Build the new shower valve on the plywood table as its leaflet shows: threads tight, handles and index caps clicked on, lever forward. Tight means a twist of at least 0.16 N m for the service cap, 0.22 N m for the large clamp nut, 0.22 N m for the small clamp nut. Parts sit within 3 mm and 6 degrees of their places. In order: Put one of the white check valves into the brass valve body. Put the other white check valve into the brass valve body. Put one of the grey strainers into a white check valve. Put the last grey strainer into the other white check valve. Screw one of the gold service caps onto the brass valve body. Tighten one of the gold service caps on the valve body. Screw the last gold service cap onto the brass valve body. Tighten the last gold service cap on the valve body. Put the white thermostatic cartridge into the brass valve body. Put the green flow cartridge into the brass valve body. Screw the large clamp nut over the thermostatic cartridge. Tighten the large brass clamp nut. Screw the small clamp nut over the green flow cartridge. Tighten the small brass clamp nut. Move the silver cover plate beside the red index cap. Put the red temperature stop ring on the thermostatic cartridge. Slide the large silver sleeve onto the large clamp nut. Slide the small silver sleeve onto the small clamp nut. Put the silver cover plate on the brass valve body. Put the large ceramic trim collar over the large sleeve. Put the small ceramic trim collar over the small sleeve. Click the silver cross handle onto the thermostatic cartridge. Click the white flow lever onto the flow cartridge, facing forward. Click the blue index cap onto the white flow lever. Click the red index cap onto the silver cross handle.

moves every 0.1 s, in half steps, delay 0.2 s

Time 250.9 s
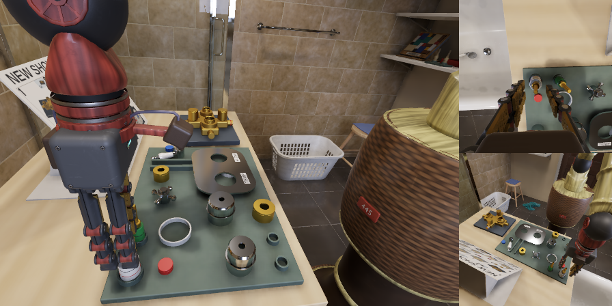C531 R468569304499600500486500599046e548434331

hold
hold
hold
hold
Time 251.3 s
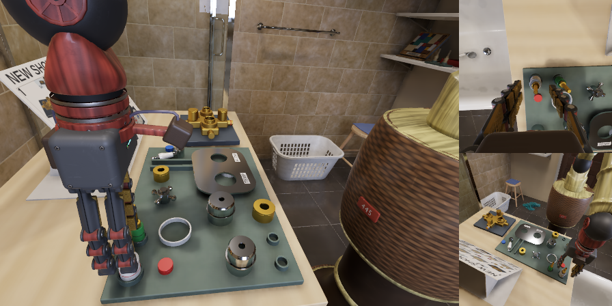C531 R468568304499600501486499599055e548434331

hold
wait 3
R501496506
hold
hold
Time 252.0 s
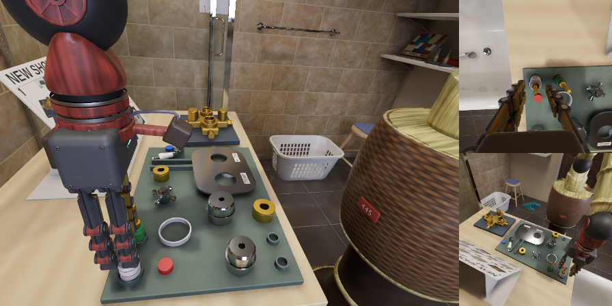C531 R468568304499600501486499599042e548434331

R501498502
hold
R501498502500500500503
R501504502498500500500
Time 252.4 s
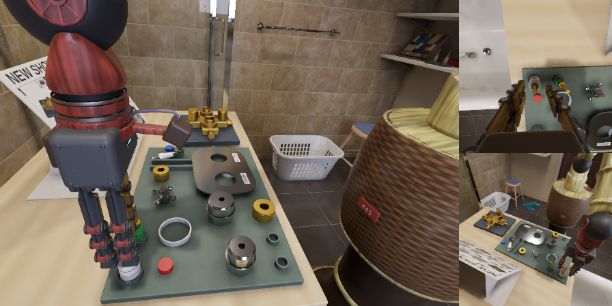C531 R468569305499600500486499599042e547434331

R502514500
R502526500498500500497
R500532500
R501528502
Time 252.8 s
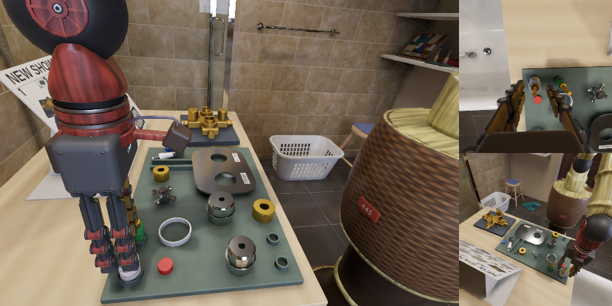C531 R468572304500600500486500599045e546436331

R501520502
R501510502500500500500
hold
hold
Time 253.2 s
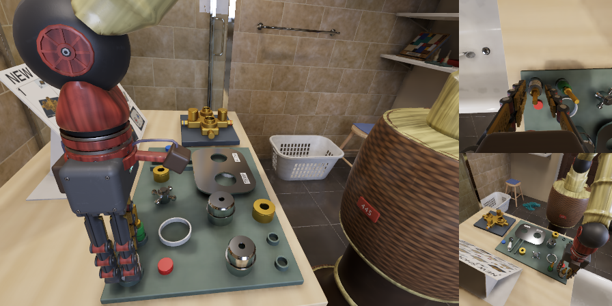C531 R468578304500600500486500599039e544439330

hold
hold
R503496503500500500484
hold
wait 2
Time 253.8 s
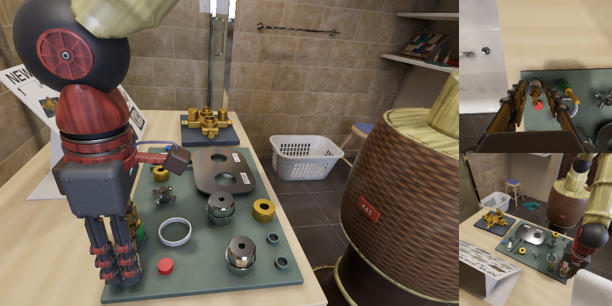C531 R468578305500600500486500599039e544439330

hold
hold
hold
hold
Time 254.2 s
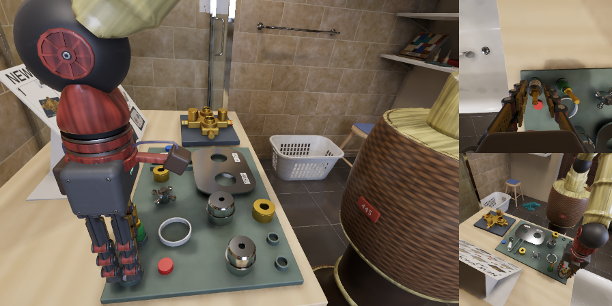C531 R468578305500600500486500599029e544439330

hold
hold
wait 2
R502478500
R502456500
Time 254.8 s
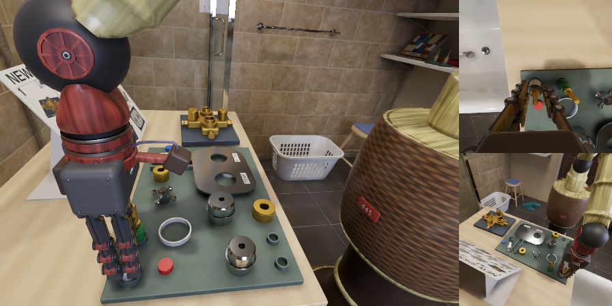C531 R468578305500600500486500599028e544439330

R501430502
R503416503
R501408504
R502412507
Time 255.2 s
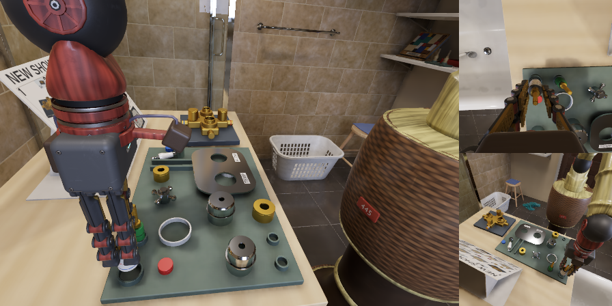C531 R468565304500600500486500599028e549432331

R503430521
R505448538
R510470562500498500500
R514486579
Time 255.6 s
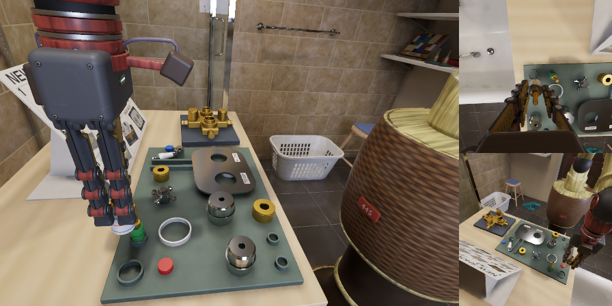C531 R469550309500600500486500599028e554424335

R518496589
R518496589500498500500
R518498589
R518496589
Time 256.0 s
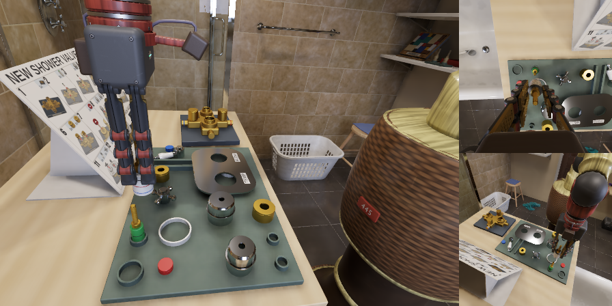C531 R472549326500600499484501599028e557419344

R518496587
R516496586502498499500
R516496588
R516496588
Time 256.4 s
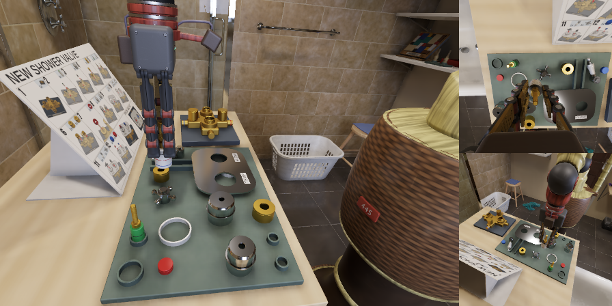C531 R475549342500600499484501599028e559417351

R516496588500498500500
R516498586
R518498587
R518498587502500500500
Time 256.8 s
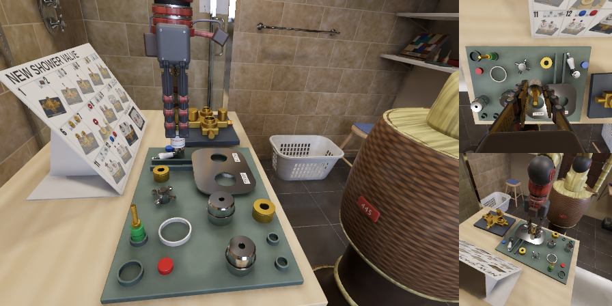C531 R478549362500600499482501598028e561415359

R516496586502498500500
R516496586
R516498586
R516498586502498500500
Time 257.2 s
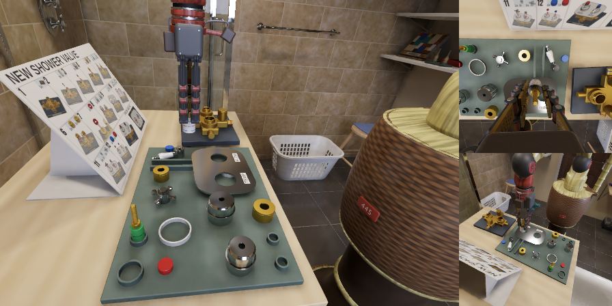C531 R481549383500600499481501598028e563415370

R515496584
R515494582
R517496582
R519498585502498500500
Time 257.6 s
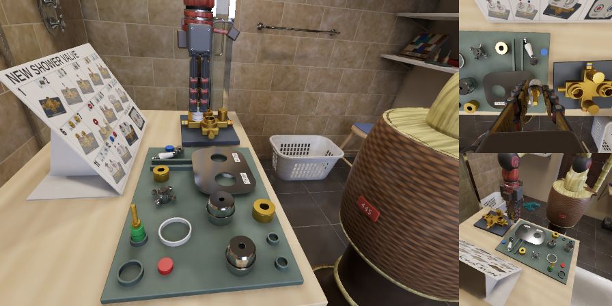C531 R484549402500600499480501598028e564415378

R519502585
R517506582
R516514580
R515520576
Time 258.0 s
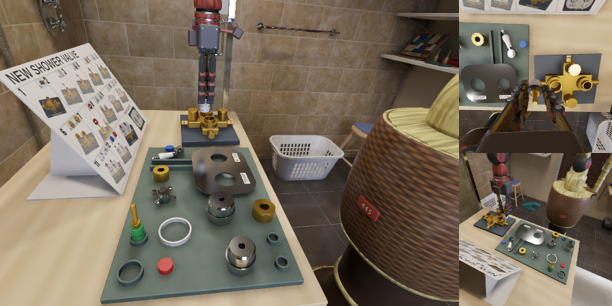C531 R487550418500600499479501598028e564417385

R512526552
R506526524
R505516505
hold
